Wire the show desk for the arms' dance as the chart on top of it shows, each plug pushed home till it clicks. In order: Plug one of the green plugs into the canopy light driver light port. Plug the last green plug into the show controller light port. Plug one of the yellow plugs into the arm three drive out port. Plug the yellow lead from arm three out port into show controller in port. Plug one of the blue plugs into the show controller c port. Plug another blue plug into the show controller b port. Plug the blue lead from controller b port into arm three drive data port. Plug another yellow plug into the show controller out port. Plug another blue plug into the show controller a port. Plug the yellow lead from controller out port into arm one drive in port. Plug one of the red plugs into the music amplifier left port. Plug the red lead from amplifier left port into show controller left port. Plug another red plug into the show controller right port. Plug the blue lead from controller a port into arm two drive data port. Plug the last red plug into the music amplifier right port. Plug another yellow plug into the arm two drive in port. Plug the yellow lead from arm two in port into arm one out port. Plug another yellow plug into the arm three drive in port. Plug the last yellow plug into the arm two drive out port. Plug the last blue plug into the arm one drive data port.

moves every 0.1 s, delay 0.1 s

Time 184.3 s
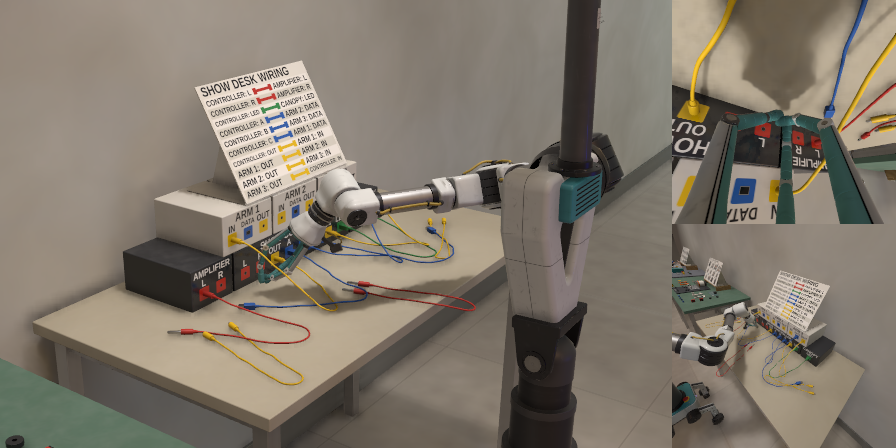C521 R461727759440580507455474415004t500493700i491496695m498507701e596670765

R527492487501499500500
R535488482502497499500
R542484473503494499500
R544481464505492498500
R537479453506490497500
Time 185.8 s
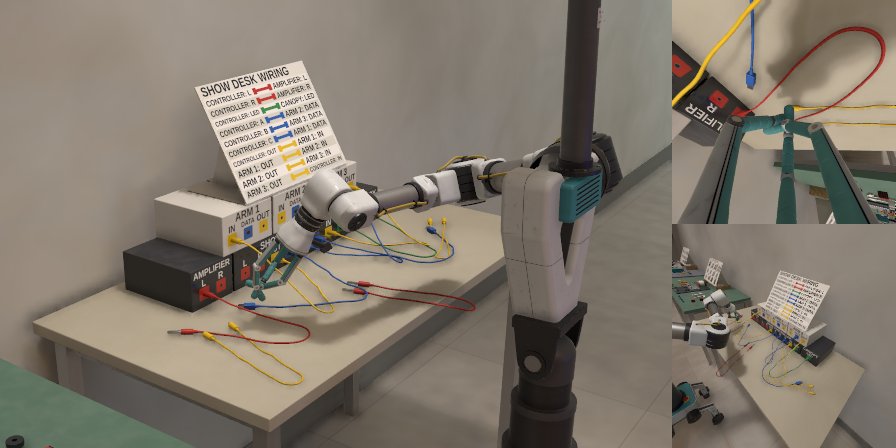C521 R455719717445584503493499400012t500500698i480489689m514501694e575665758

R439511476507488498500i517509508m491498502
R444510479506490499500
R452509482505492499500
R462507486504495500500
R472504489503497500500t500503499i512505506m498495500
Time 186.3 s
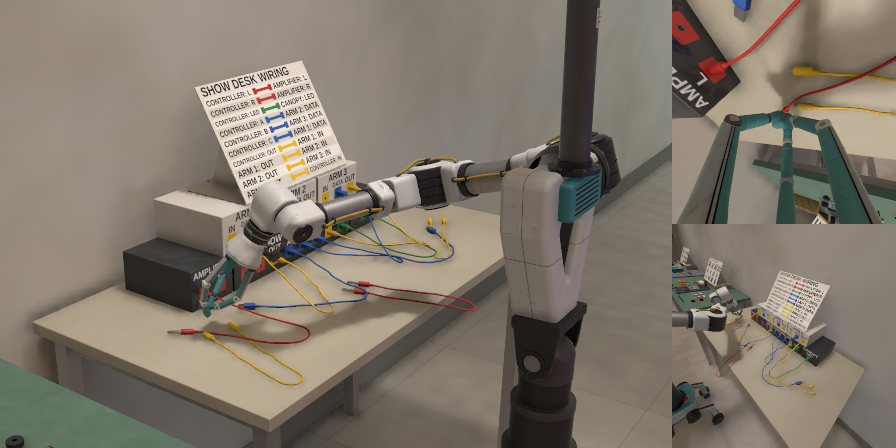C521 R430724706448585502511509401003t500495700i488495693m501506699e551662738

R484503493t500504498m499494499
hold
hold
Rt500504499i511504505m500493499
Rt500505499
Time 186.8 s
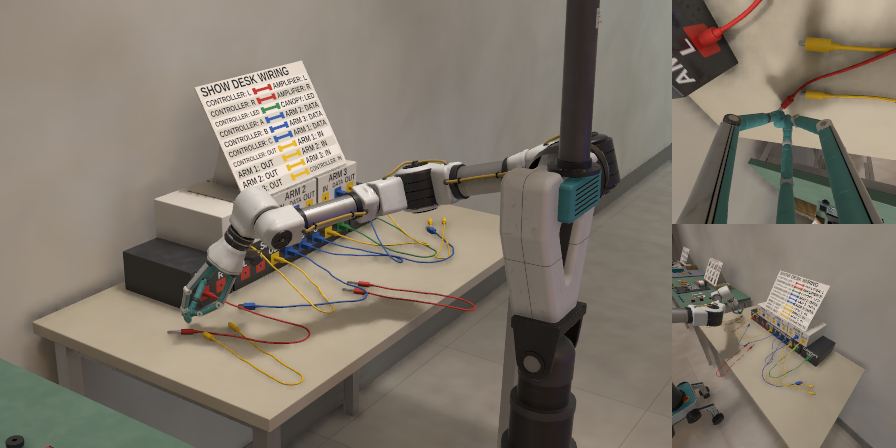C521 R424725705448585503512511401003t500495700i488495693m501506699e548661734

Rt500504499
Rt500503499i512505506m498494500
Ri513505506
hold
Rm498494500
hold
hold
Rt500502499
hold
Rt500503499
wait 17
Rt500494498i515506505m493497500
hold
Rt500493499
Rt500490500i512507505
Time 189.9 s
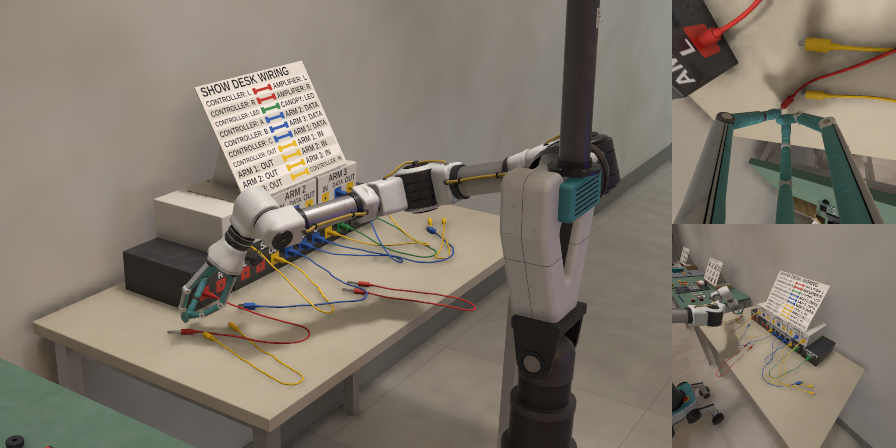C521 R424725705448585503512511401004t500487699i499498696m494506701e548661734

Rt500489500
Rt500488501i502503501
Rt500487501
Rt500489501
Rt500493500
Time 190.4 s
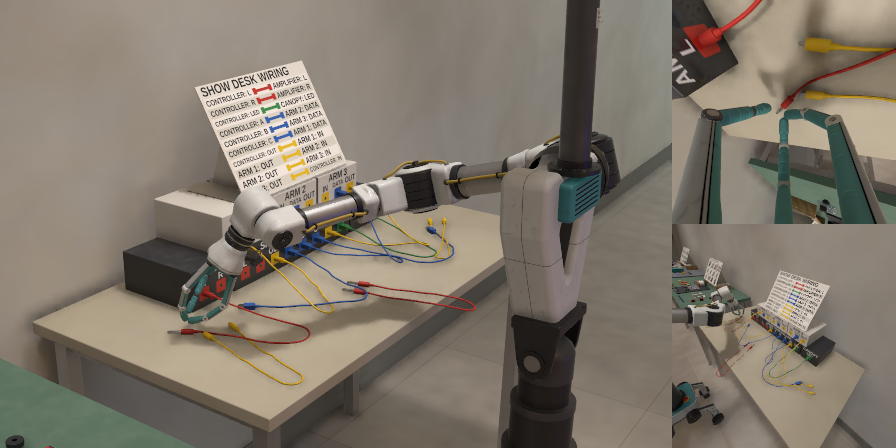C521 R424725705448585503512511401017t500468700i506503700m494503700e548661734

hold
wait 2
R500504496500505500500
R501509493500510500500
R501515491499515500500
R501517493500517500500
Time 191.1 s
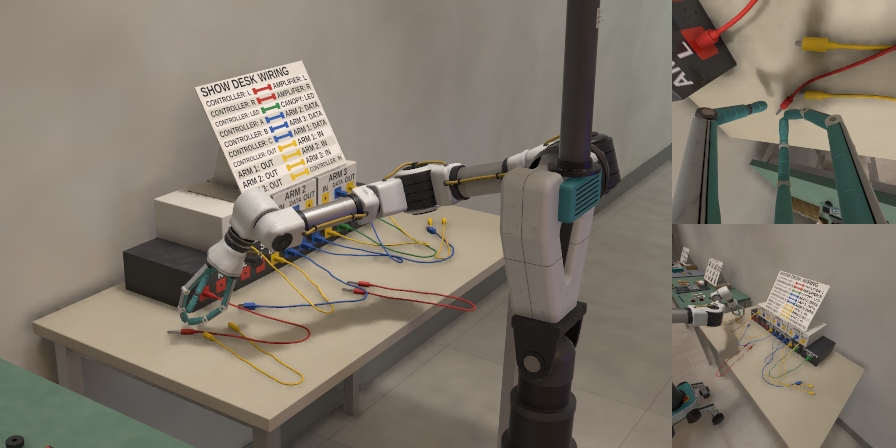C521 R424727704448585506506511401020t500464700i506503700m494503700e547663732

R500517496500514500500
R500517497500510500500
R500514498
R501511498
R501507499
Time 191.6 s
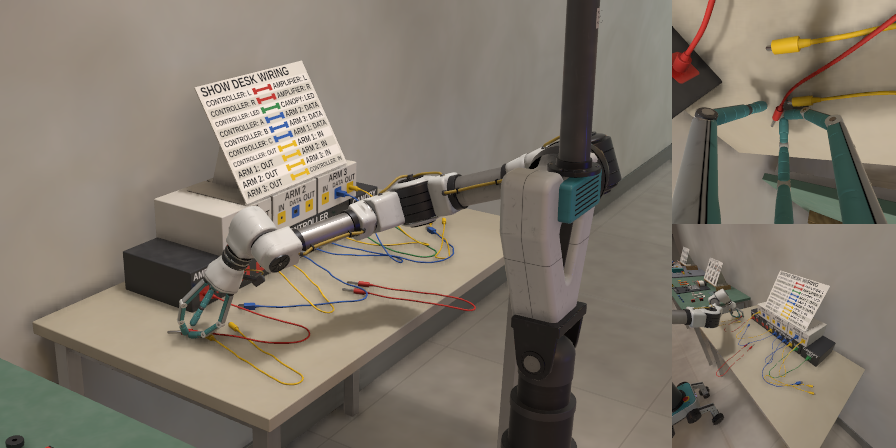C521 R424734703450585513490510401019t500464700i504502699m493503700e546667727

Ri503502502
Ri507504504
Ri509505504
Ri511506505
Ri513507505
Rt500506499i500499501m506498499
